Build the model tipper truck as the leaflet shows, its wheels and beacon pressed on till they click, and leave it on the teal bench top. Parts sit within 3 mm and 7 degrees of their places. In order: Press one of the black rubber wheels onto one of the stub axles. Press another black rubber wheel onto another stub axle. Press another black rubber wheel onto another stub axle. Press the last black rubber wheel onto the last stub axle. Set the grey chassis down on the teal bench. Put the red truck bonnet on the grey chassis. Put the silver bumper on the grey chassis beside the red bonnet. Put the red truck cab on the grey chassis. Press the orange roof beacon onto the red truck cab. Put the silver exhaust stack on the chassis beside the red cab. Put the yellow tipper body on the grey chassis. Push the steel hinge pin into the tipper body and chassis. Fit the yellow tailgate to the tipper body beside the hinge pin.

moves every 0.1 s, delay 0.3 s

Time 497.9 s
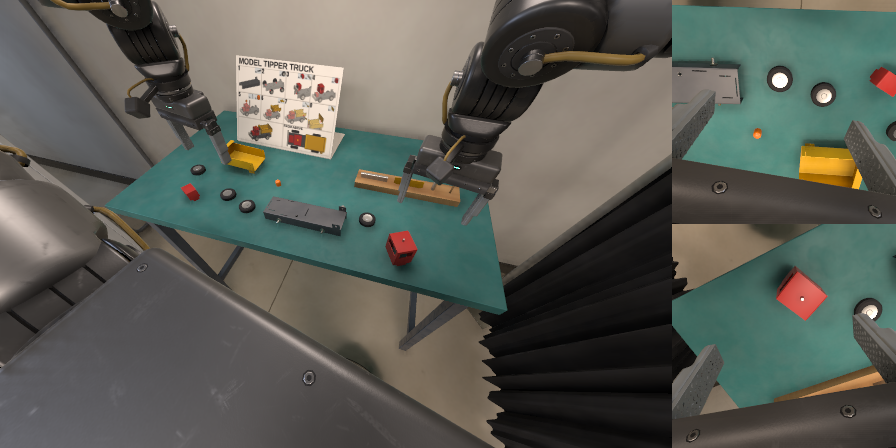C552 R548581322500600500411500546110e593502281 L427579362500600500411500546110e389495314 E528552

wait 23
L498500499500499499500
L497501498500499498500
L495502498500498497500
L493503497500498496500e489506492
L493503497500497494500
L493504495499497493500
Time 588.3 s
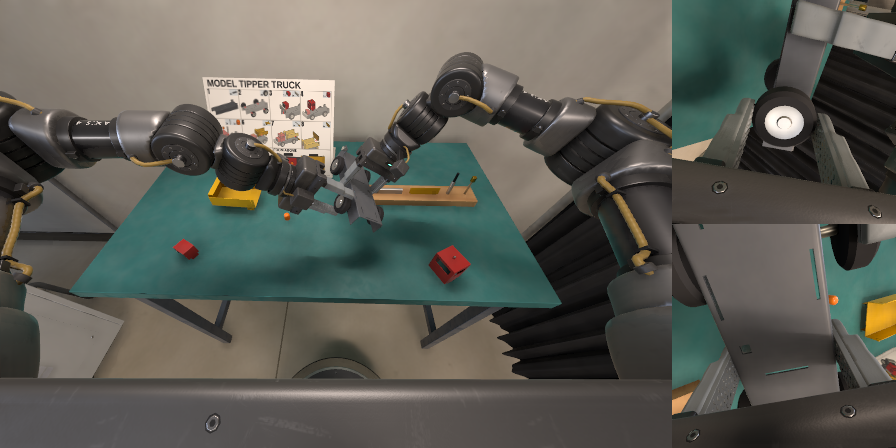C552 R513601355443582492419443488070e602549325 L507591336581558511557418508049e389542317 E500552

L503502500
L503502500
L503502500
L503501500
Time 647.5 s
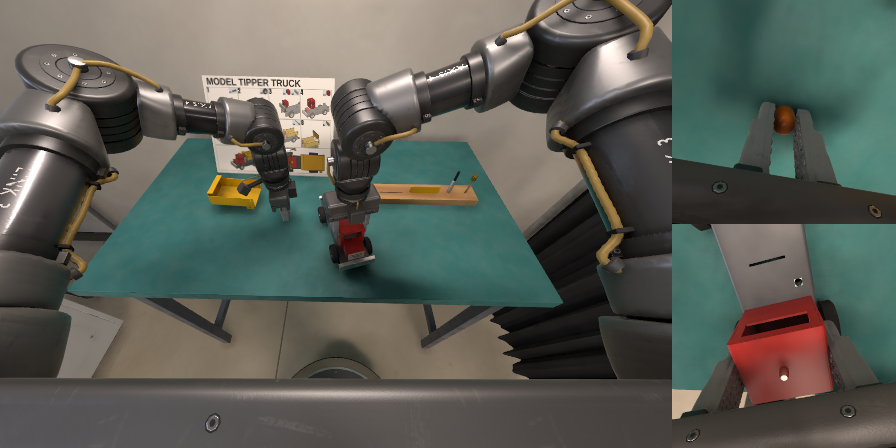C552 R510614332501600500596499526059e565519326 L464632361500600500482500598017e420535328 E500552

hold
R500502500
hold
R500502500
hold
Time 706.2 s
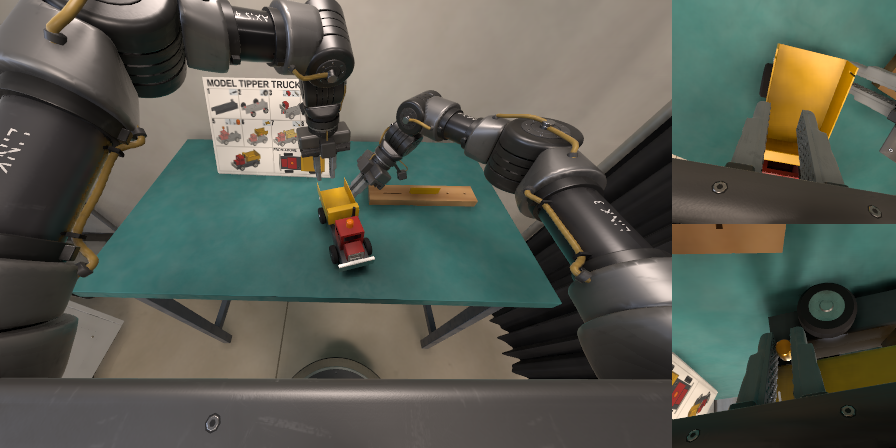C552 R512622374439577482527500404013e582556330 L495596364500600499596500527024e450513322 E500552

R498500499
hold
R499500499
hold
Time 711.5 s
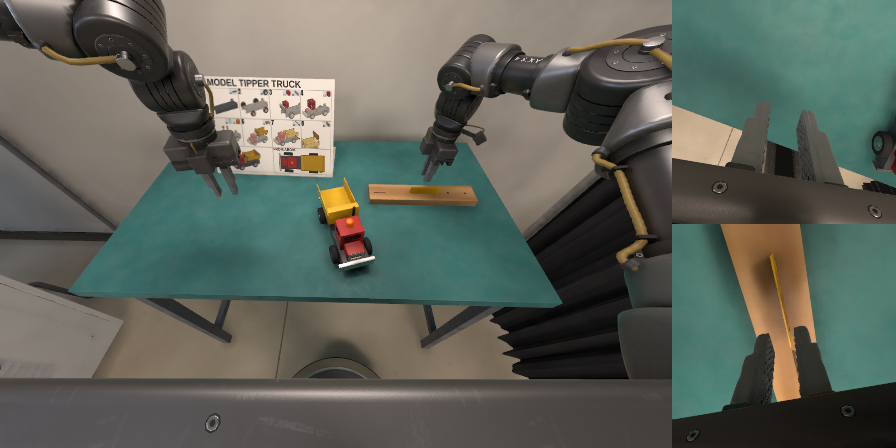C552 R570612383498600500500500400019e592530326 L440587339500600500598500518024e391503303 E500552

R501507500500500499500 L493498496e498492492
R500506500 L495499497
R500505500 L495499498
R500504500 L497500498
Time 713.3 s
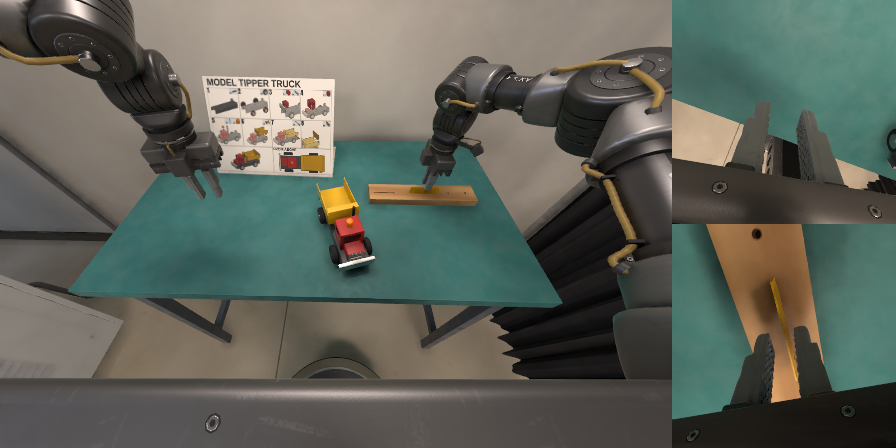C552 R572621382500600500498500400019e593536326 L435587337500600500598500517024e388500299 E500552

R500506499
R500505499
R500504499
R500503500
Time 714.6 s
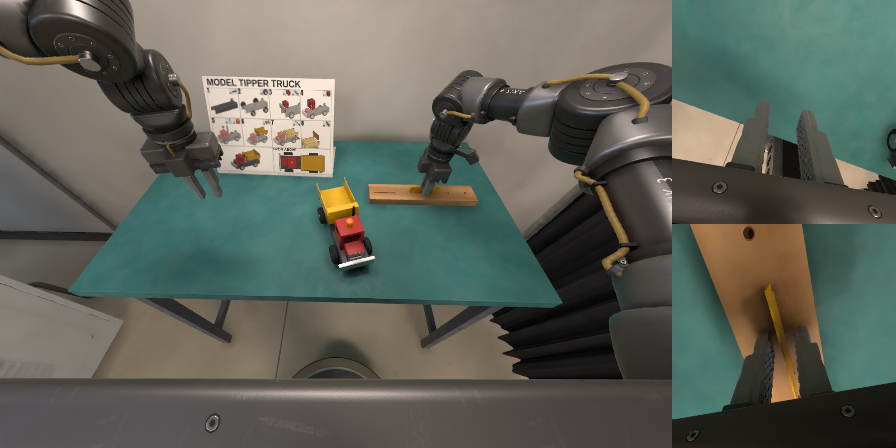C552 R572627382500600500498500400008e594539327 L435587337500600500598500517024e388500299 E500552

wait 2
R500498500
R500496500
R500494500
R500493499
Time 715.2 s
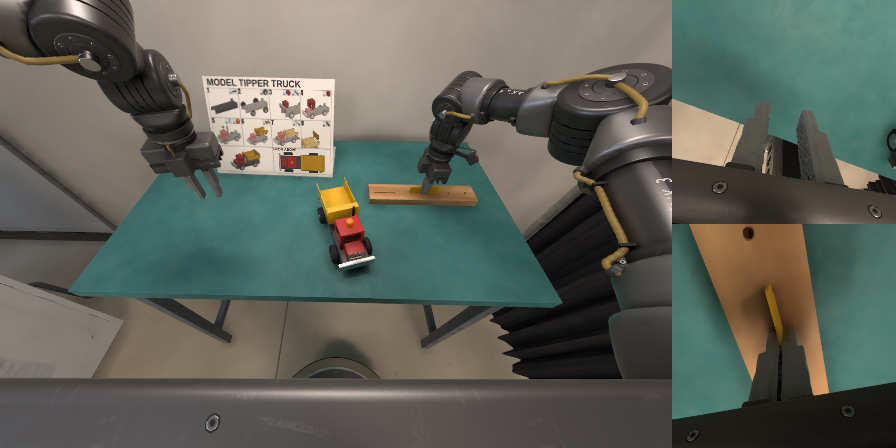C552 R572627382500600500498500400000e594539327 L435587337500600500598500517024e388500299 E500552

R500492499
R500491499
R500489500
R500487500
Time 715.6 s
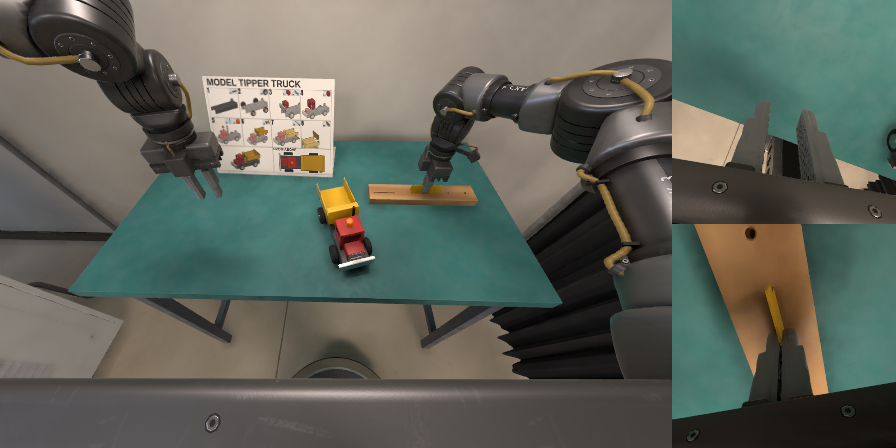C552 R572624382500600500498500400000e594537327 L435587337500600500598500517024e388500299 E500552

R500485501
R499483501
R496481500499499500500e493485499
R491479499499498500500
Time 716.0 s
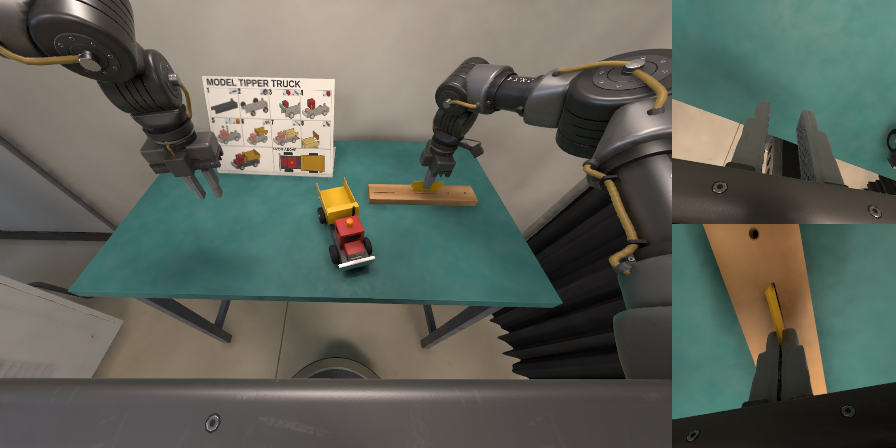C552 R572619382500600500498500400000e594534326 L435587337500600500598500517024e388500299 E500552

R482480499500497500500
R472482499500495500500e482483499
R463485498500493500500
R457484499500492500500
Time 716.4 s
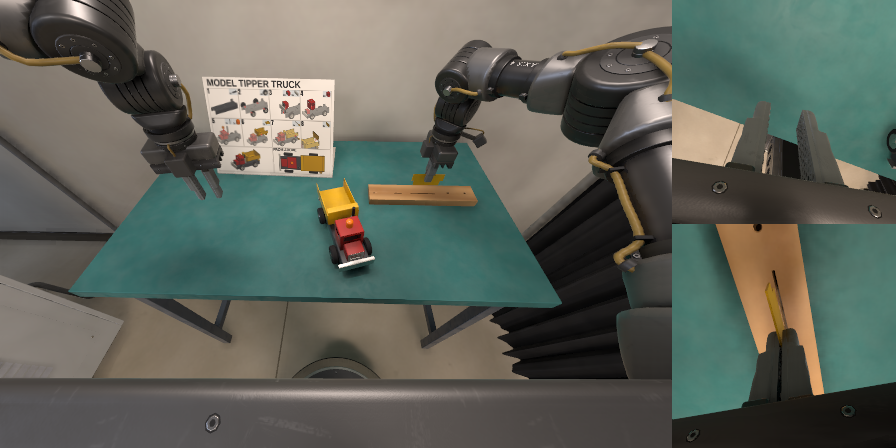C552 R569612382500600500500500400000e590529326 L435587337500600500598500517024e388501299 E500552

R453486500500491500500
R452487500500491500500
R451487500500491500500
R450486500500491500500
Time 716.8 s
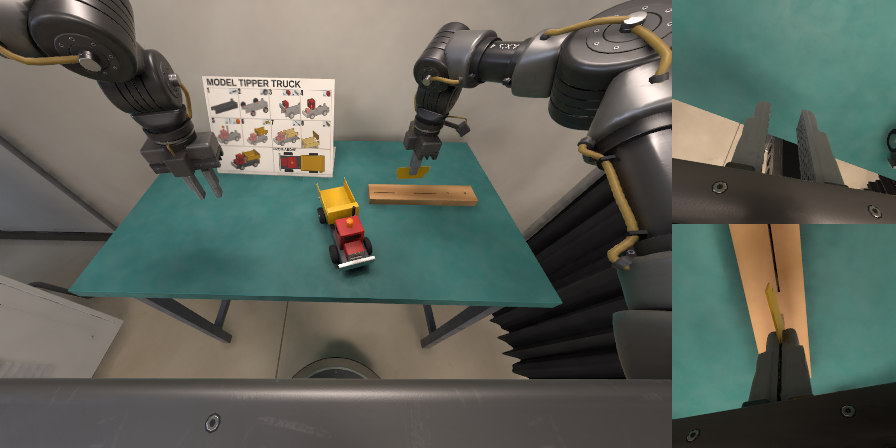C552 R553605382500600500511500401000e579524327 L435587337500600500598500517024e388500299 E500552

R450486498500491500500
R449487496500492500500
R451491493500495500500e459495493
R454495490500497500500
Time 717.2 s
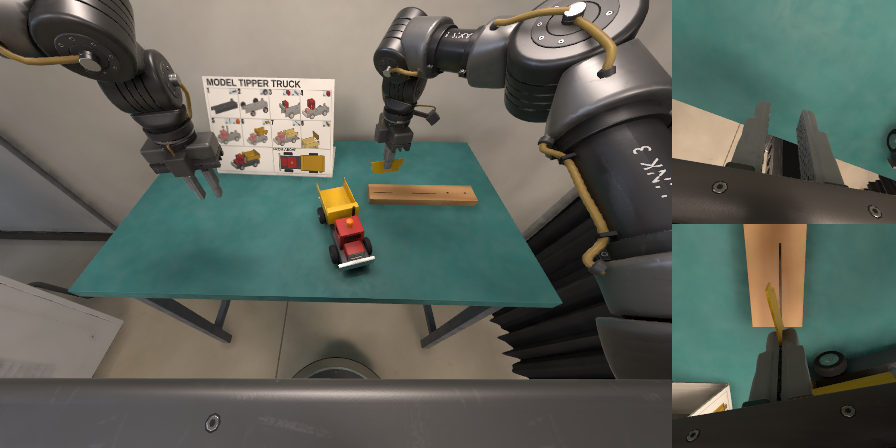C552 R533600381500600500523500403000e562522326 L435587337500600500598500517024e388500299 E500552

R461500490e473496493
R466502491
R472502491
R475500492
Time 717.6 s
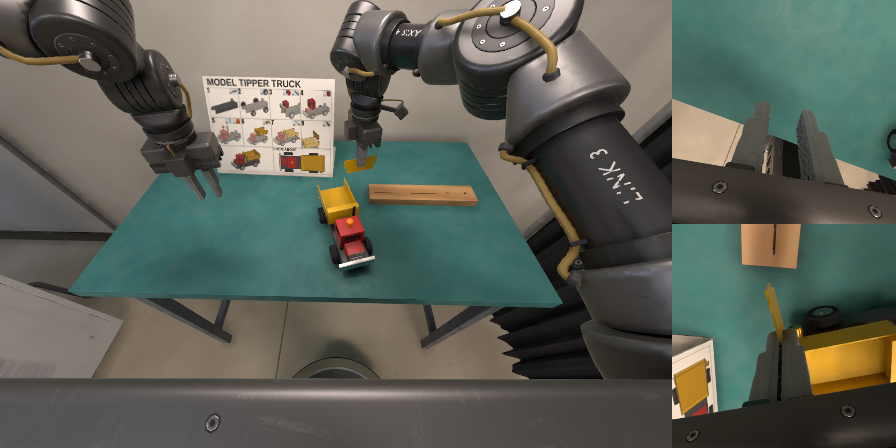C552 R515598378501600500528500404000e547521324 L435587337500600500598500517024e388500299 E500552

R479500494
R482500496
R486501497
R488502497
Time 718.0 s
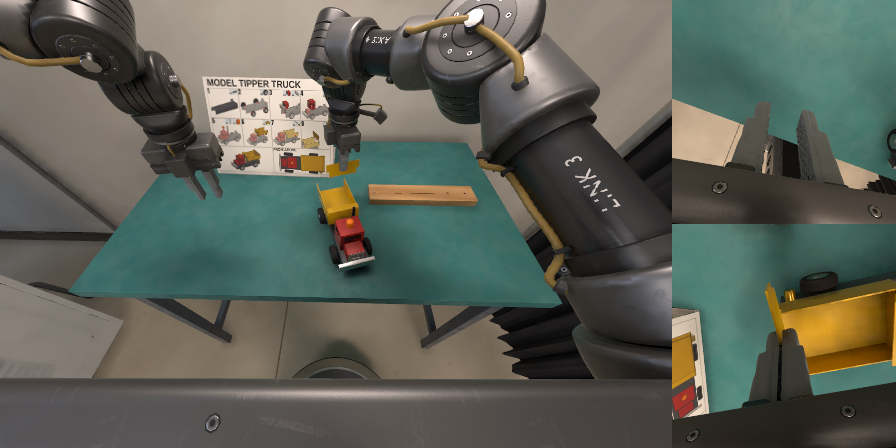C552 R504599375500600500529500404000e539521322 L435587337500600500598500517024e388501299 E500552

R491503497
R493504497
R496505498
R499505499
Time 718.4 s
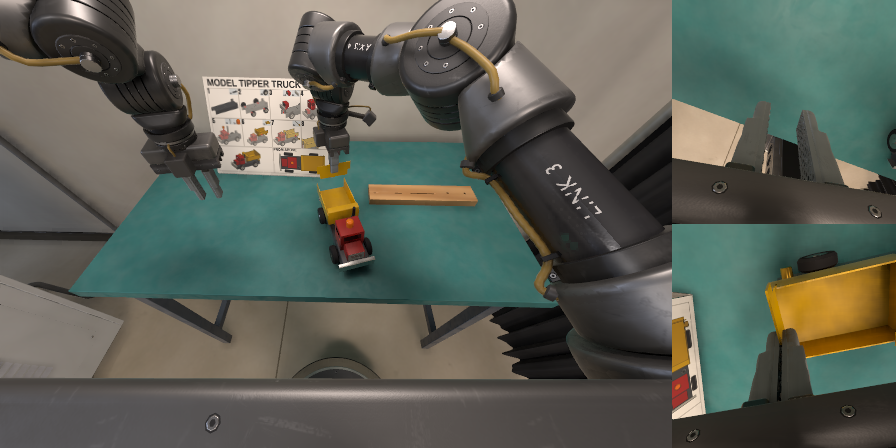C552 R499599373501600500528499404000e534523321 L435587337500600500598500517024e388501299 E500552

hold
R501501501
hold
hold
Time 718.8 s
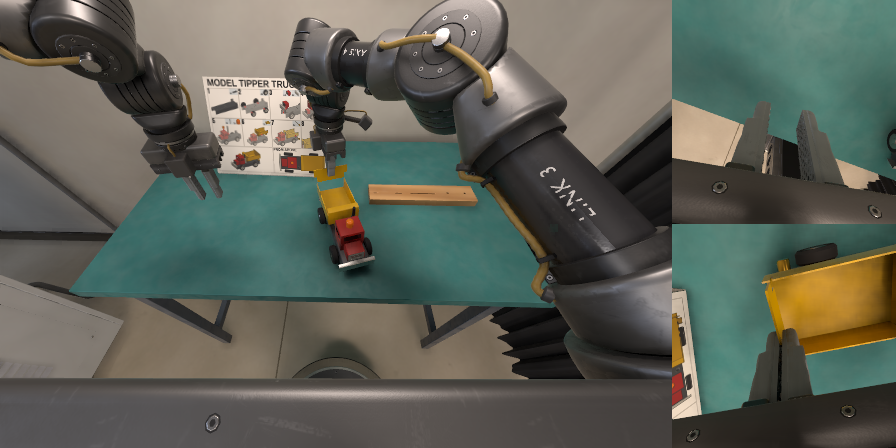C552 R498601373500600500528500404000e534524321 L435587337500600500598500517024e388501299 E500552

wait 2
R501501501
R501502501
R500503500
R499503499
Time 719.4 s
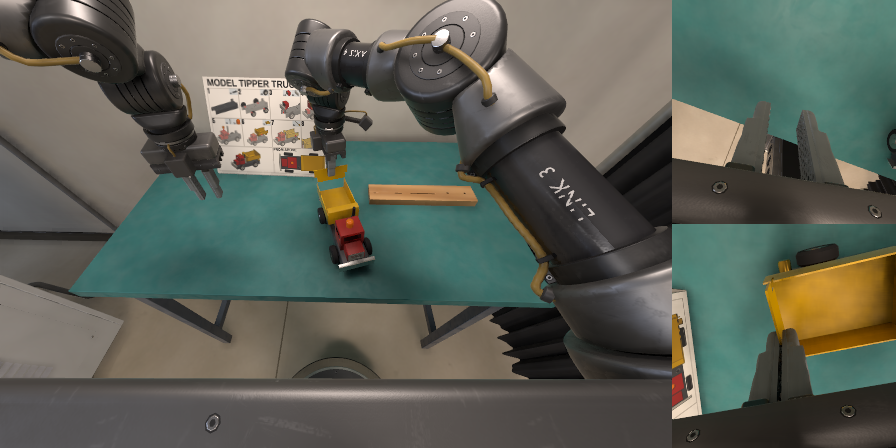C552 R498601373500600500528500404000e534524321 L435587337500600500598500517024e388501299 E500552

R499503499
R500503500
R501503500
R501503500
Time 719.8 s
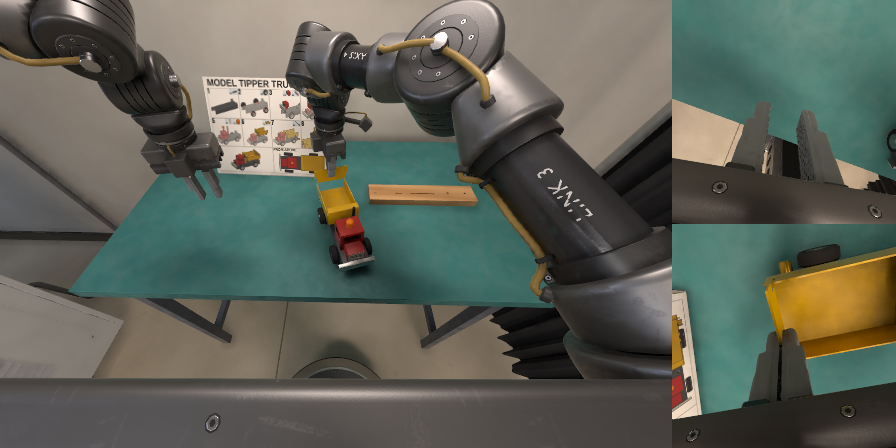C552 R498602373500600500528500404000e534525321 L435587337500600500598500517024e388501299 E500552

R501503500
R500503500
R500503499
R500503499
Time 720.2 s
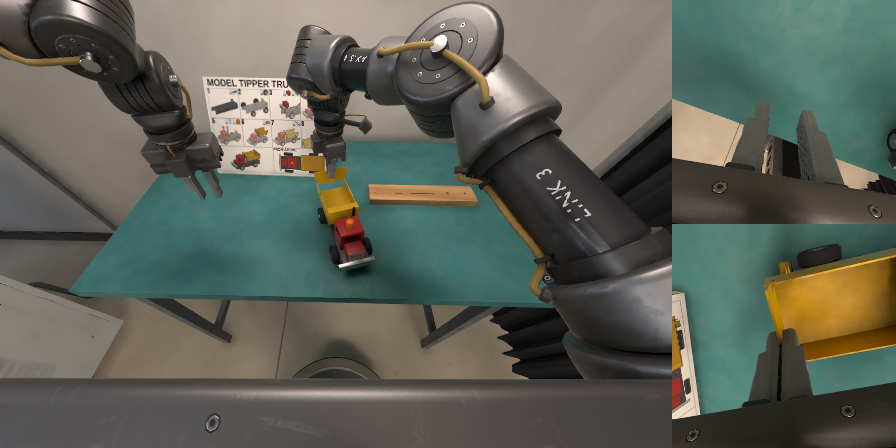C552 R498604373500600500528500404000e534526321 L435587337500600500598500517024e388501299 E500552

R500503500
R500503500
R500503500
R500503500
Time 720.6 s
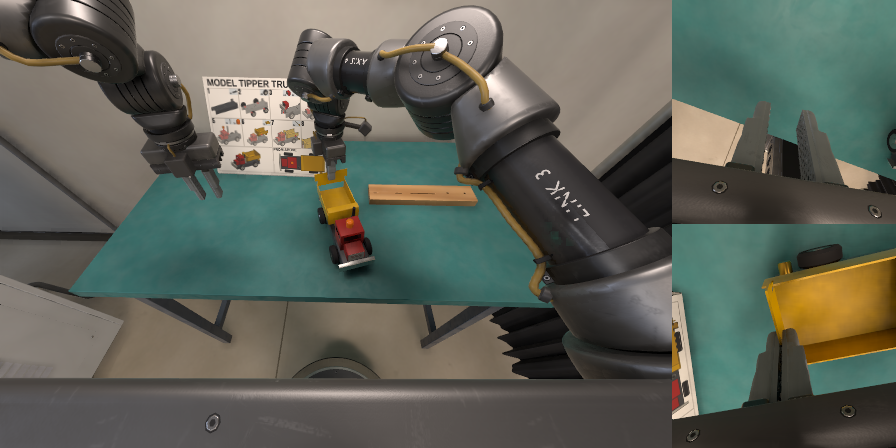C552 R498605373500600500528500404000e534526322 L435587337500600500598500517024e388501299 E500552

R500503500
R500502499
R500502499
R500502500
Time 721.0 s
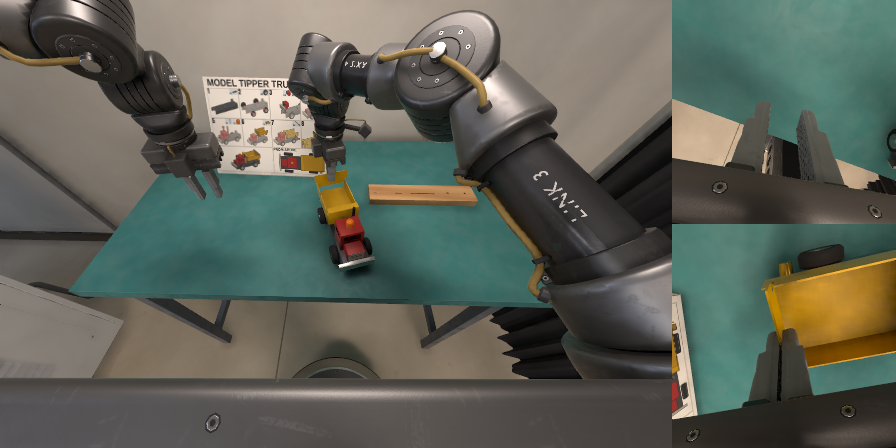C552 R498606373500600500528500404000e534527322 L435587337500600500598500517024e388501299 E500552

hold
R500501500
R501501500
hold
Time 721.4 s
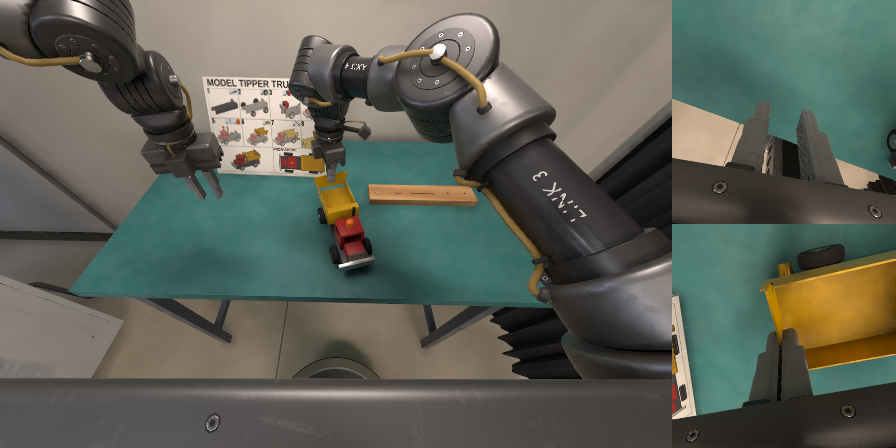C552 R498607373500600500528500404000e534528322 L435587337500600500598500517024e388501299 E500552

hold
hold
hold
R500501499
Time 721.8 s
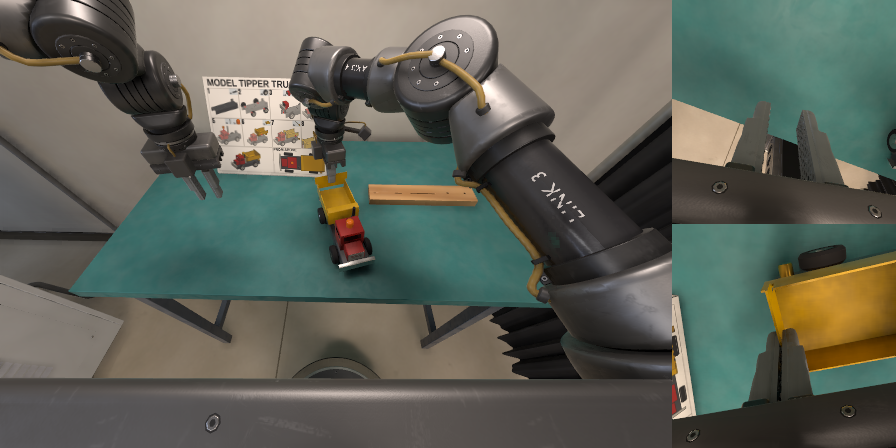C552 R498608373500600500528500404000e535528322 L435587337500600500598500517024e388501299 E500552

R500501499500501501500
hold
R500501500
hold
R500501500
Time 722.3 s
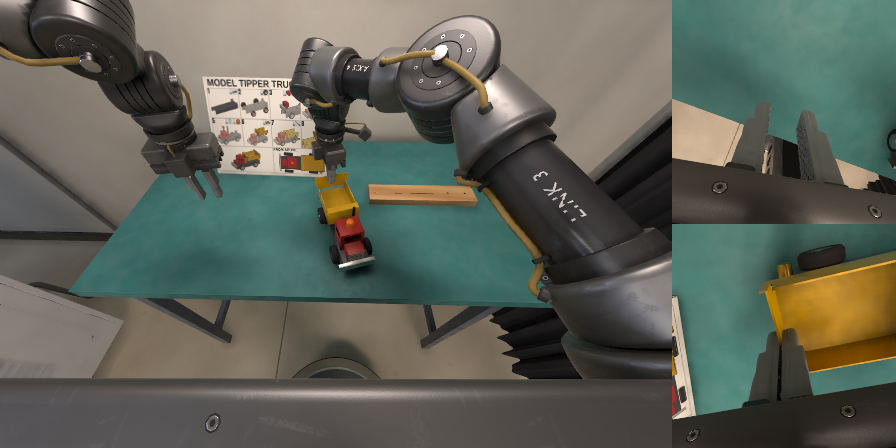C552 R498608373500600500528500404000e536528323 L435587337500600500598500517024e388501299 E500552

hold
R500501500
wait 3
R500500500
hold
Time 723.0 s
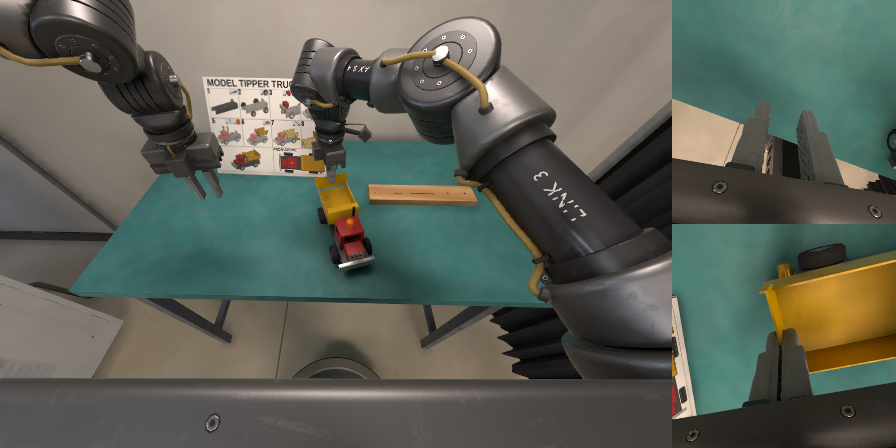C552 R498608373500600500528500404000e535528323 L435587337500600500598500517024e388501299 E500552

R500499501500499500500
hold
hold
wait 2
R500501500
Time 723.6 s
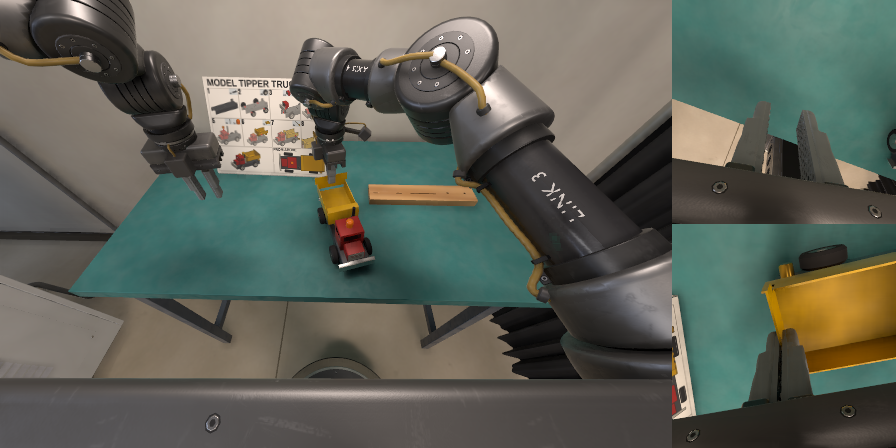C552 R498608374500600500528500404000e535528323 L435587337500600500598500517024e388501299 E500552

hold
R500501499
R500501499
hold
R501501500
hold
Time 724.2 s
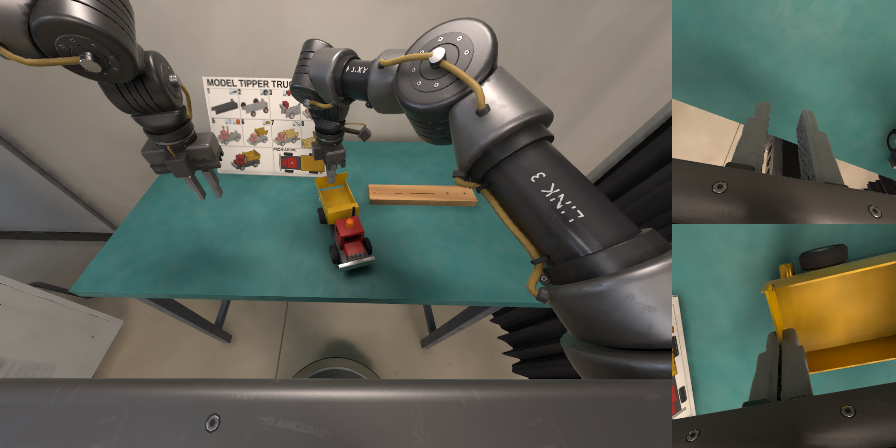C552 R498608373500600500528500404000e535528323 L435587337500600500598500517024e388501299 E500552

hold
R500501500
hold
hold
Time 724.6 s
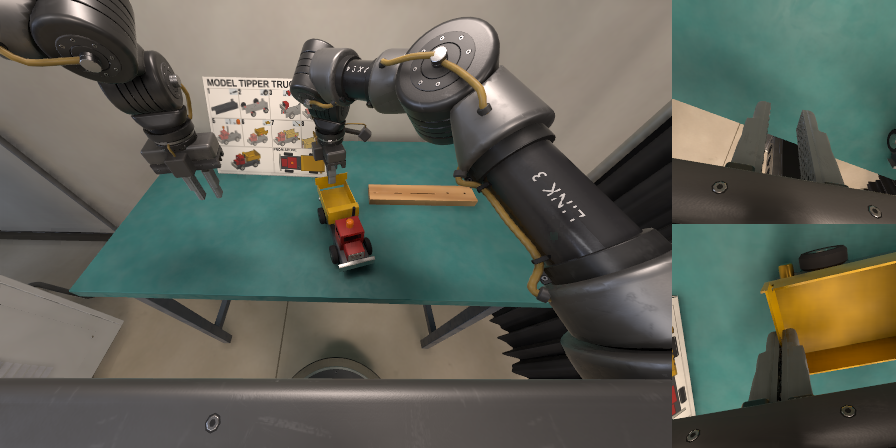C552 R498608374500600500528500404000e535528323 L435587337500600500598500517024e388501299 E500552

R500501500500501500500
R500502500500501499500
hold
hold
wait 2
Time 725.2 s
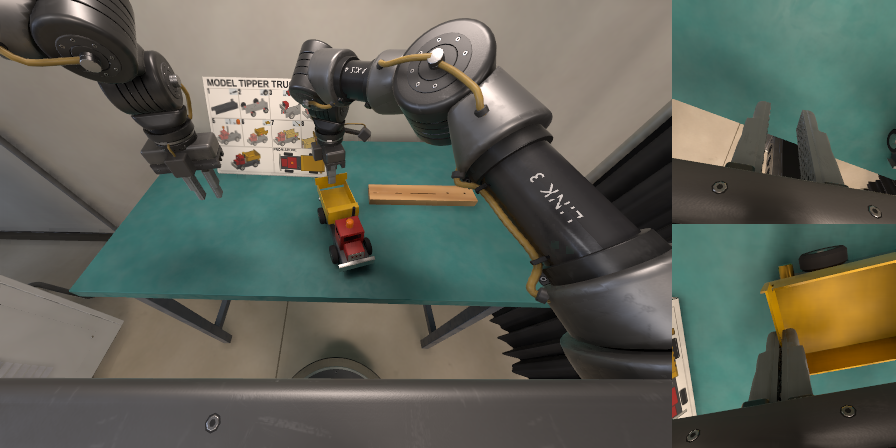C552 R498608374501600500528500404000e534529322 L435587337500600500598500517024e388501299 E500552

hold
hold
hold
R500501500500501501500
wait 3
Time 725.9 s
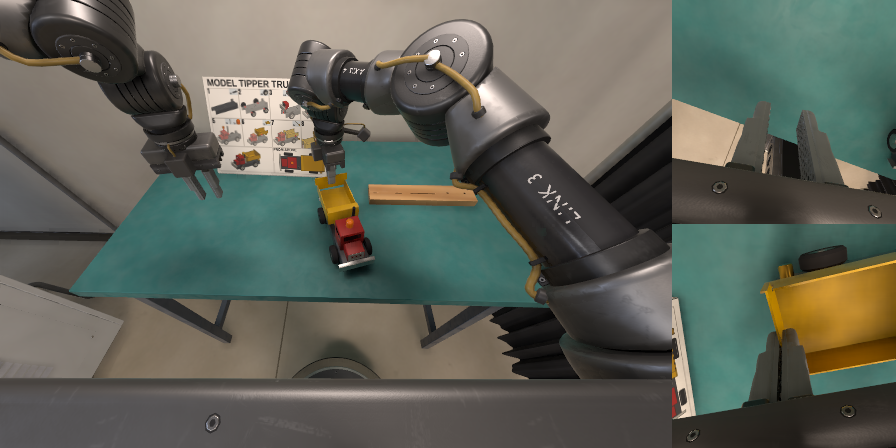C552 R498608374501600500528500404000e534529322 L435587337500600500598500517024e388501299 E500552

R500500500
R500501500
R500502500
R500502499
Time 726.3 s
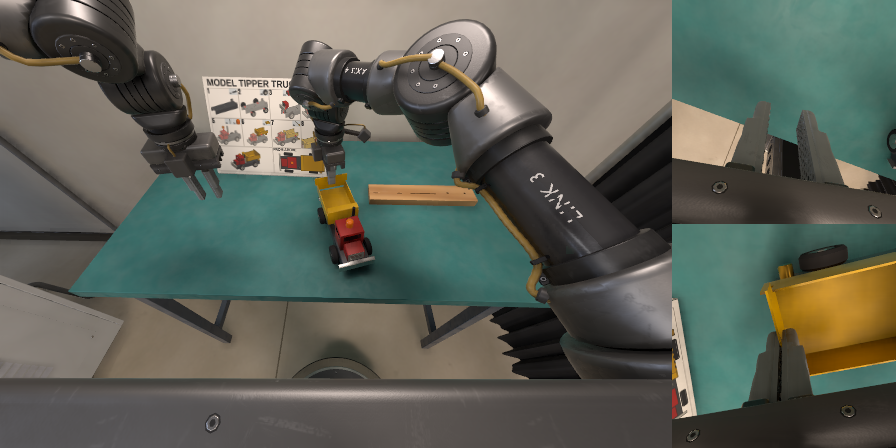C552 R498609374501600500527500404000e535529323 L435587337500600500598500517024e388501299 E500552

R500502499
R500502499
R500502500500499501500
R500502500
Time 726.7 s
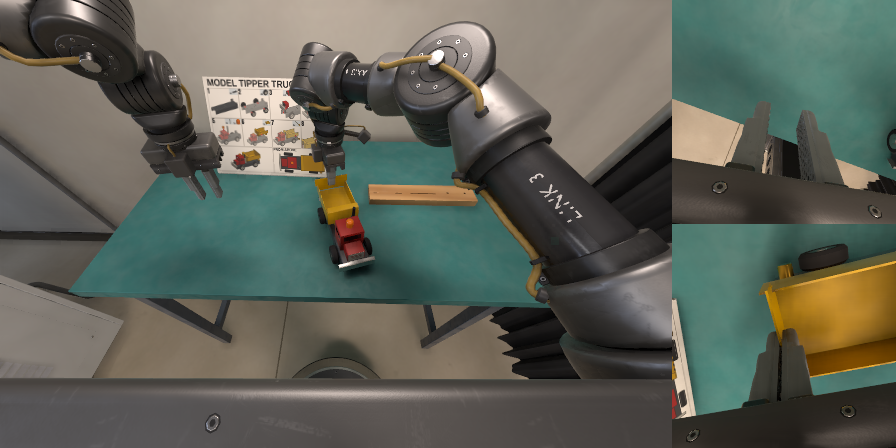C552 R498610373501600500527500404000e535529323 L435587337500600500598500517024e388501299 E500552

R501503500
R501503500
R501502500
R500502500
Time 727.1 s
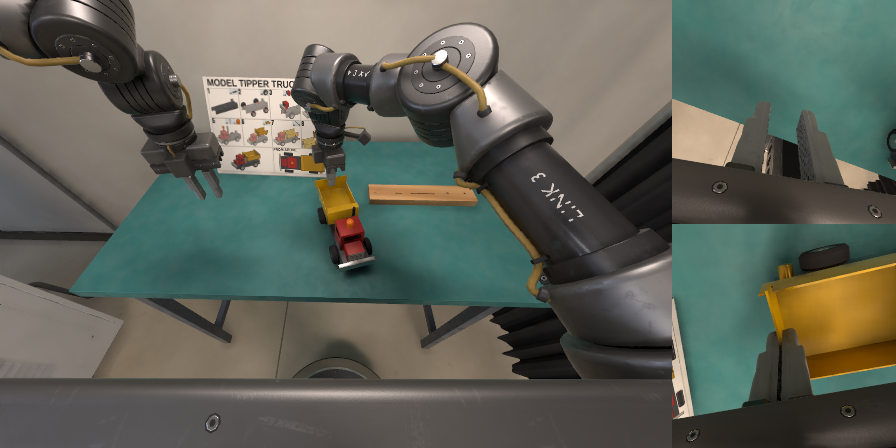C552 R498611373500600500528500404000e536530323 L435587337500600500598500517024e388501299 E500552

R500502500
R500502500
R500502500
hold
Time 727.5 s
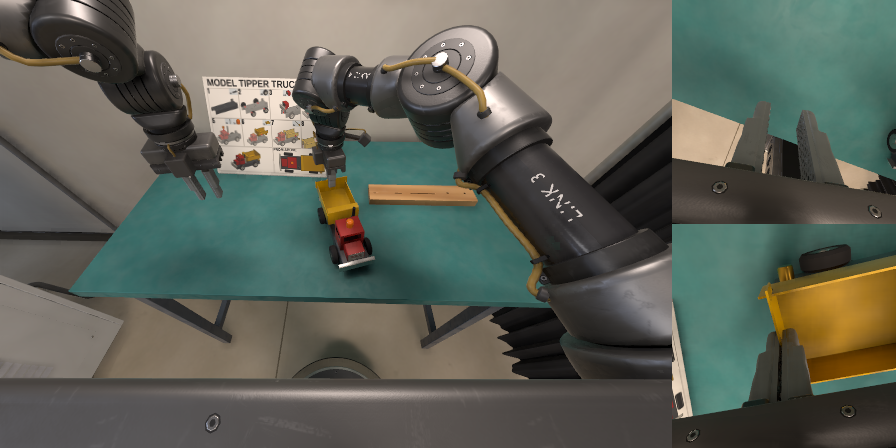C552 R498612373500600500528500404000e536530323 L435587337500600500598500517024e388501299 E500552

R500501499
R500501499
hold
hold
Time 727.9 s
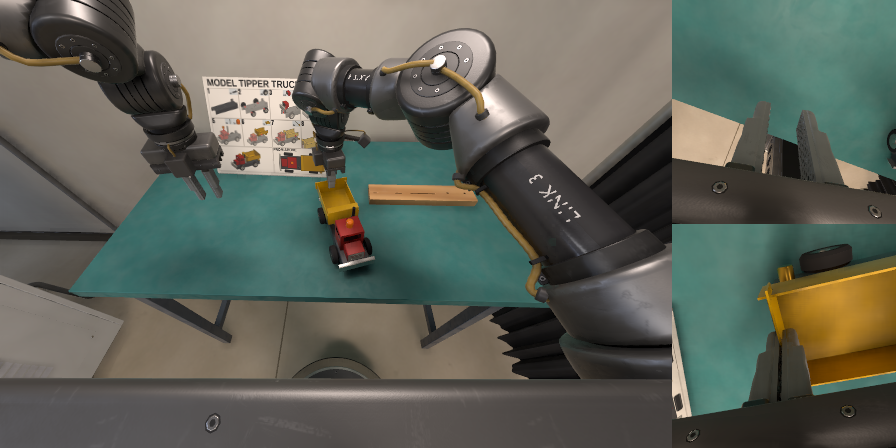C552 R498612373500600500528500404000e536531324 L435587337500600500598500517024e388501299 E500552

R500501500499500500524
hold
hold
hold
hold
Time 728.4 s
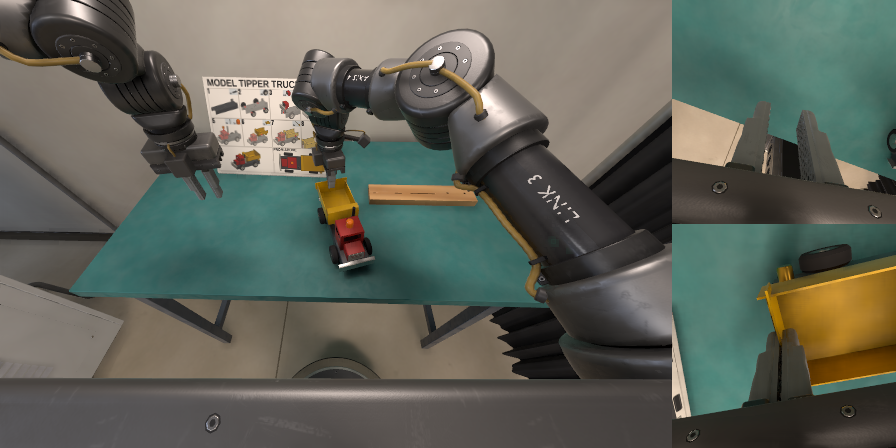C552 R498612373500600500528500404004e535531323 L435587337500600500598500517024e388501299 E500552

hold
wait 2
R500492500501500500540
R500482500501500500540
R500470500500500500540
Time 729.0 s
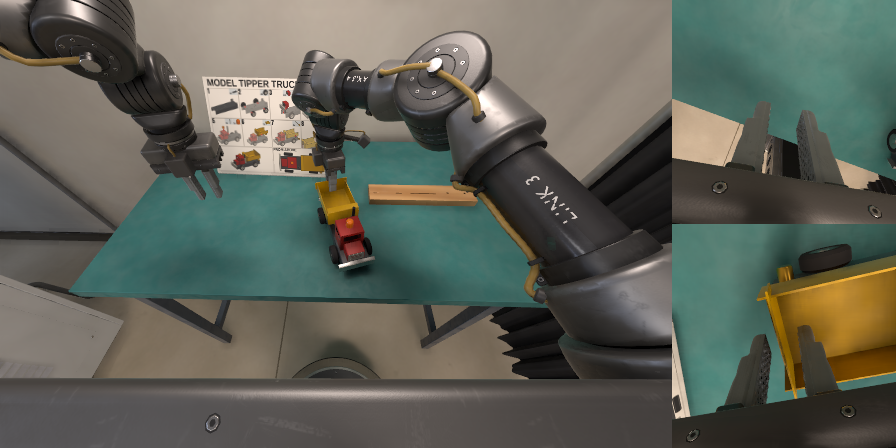C552 R498613373500600499528499404024e535531323 L435587337500600500598500517024e388501299 E500552

R501463499500500500540
R510460495500500500539
R521462490e529462495
R535471486
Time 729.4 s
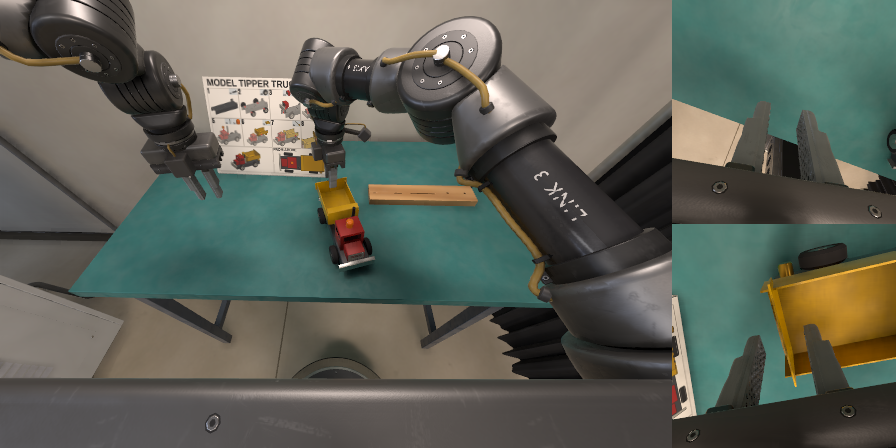C552 R498605373500600500528500404048e534525321 L435587337500600500598500517024e388501299 E500552

R544481482
R546487482
R543491482e554482497
R537492485
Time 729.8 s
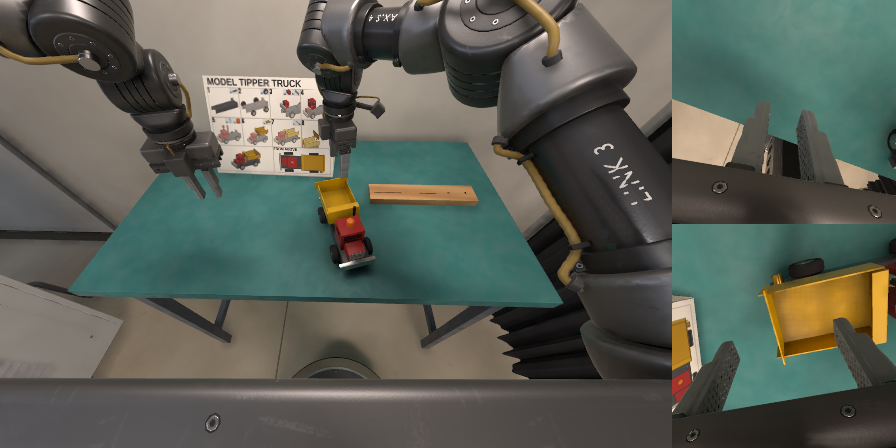C552 R508590369500600500528500404080e552511321 L435586337500600500598500517024e388500299 E500552

R532493486e534482491
R527494489
R523495490
R520497492
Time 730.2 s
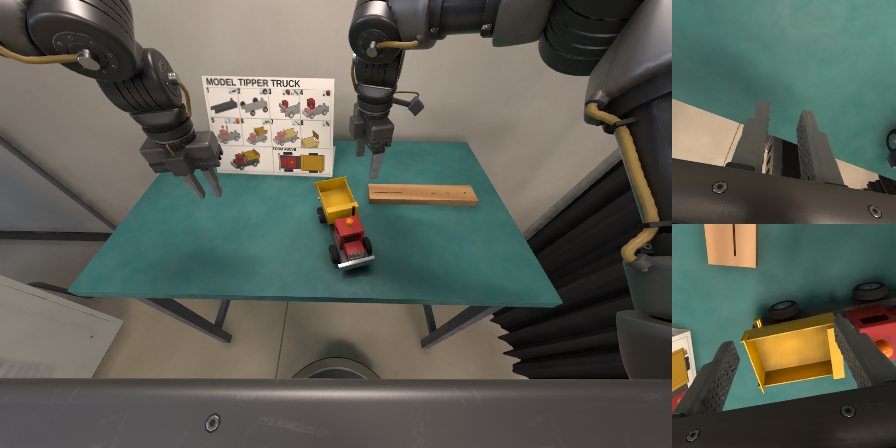C552 R524587363500600501528501404080e570504319 L435586337500600500598500517024e388500299 E500552

R518496494
R514497495
R512497495
R510498495
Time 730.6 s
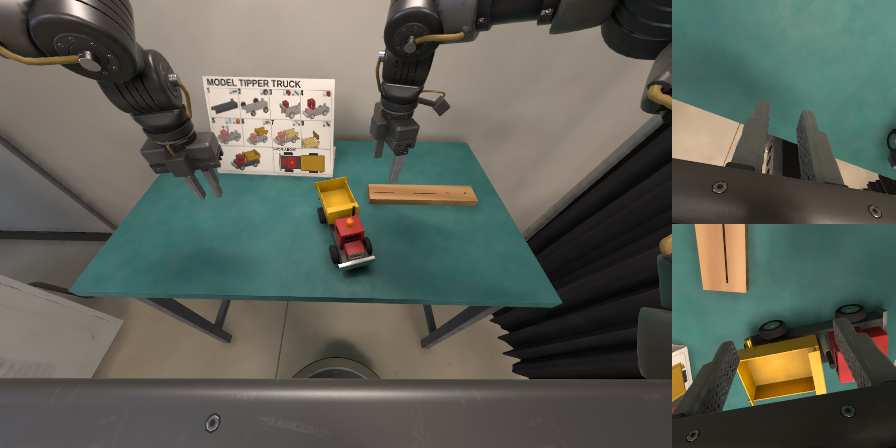C552 R533585359500600500528500404080e579502317 L435587337500600500598500517024e388501299 E500552

R509498497
R507498498
R506499498
R503499498
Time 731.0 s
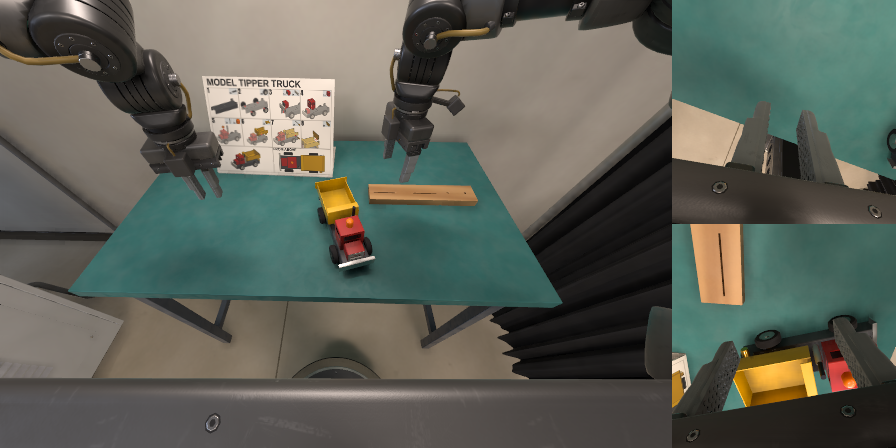C552 R537584358500600500528500404080e583501316 L435587337500600500598500517024e388500299 E500552

hold
hold
hold
hold
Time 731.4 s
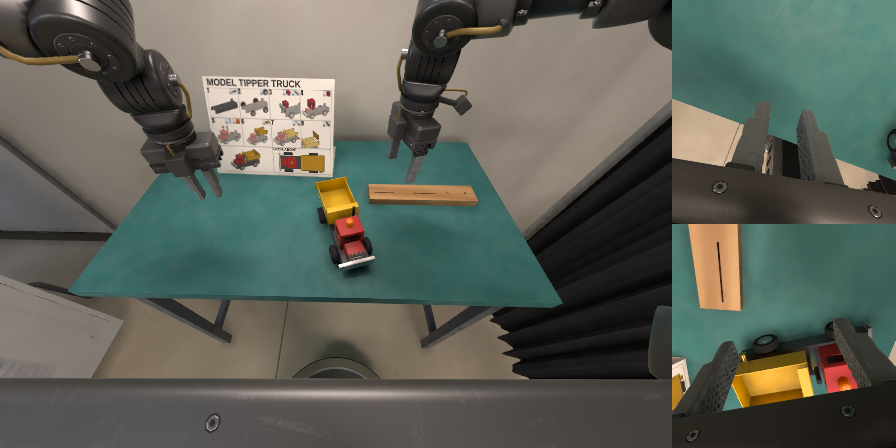C552 R539584357500600500528500404080e585501315 L435587337500600500598500517024e388500299 E500552

hold
hold
hold
hold
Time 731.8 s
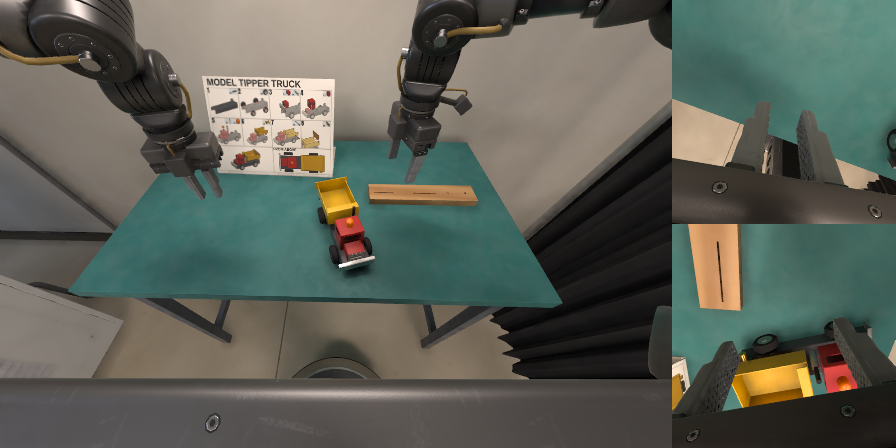C552 R539584357500600500528500404080e585501315 L435587337500600500598500517024e388500299 E500552

hold
hold
hold
hold
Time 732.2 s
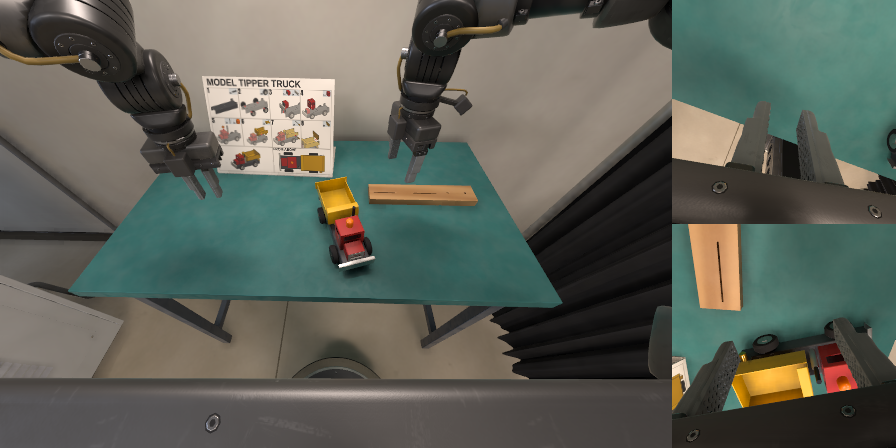C552 R539584357500600500528500404080e585501315 L435587337500600500598500517024e388500299 E500552

done
